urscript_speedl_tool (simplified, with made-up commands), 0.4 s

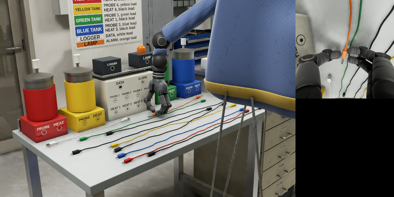R 23 561 1630, -10 99 -7, 71 2 -70, 16, tips 0 -20 158, 15 19 160, -15 19 160. Base. Camera 575, -1 28 96, 100 3 0

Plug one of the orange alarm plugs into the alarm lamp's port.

speedl(in_tool([0.000, -0.001, 0.013, 0.00, 0.00, 0.00]), a=5)
rq_move(227)
set_thumb([0.000, 0.000, 0.000])
set_index([0.000, 0.000, 0.000])
set_middle([0.000, 0.000, 0.000])
set_base([0.000, 0.000, 0.000])
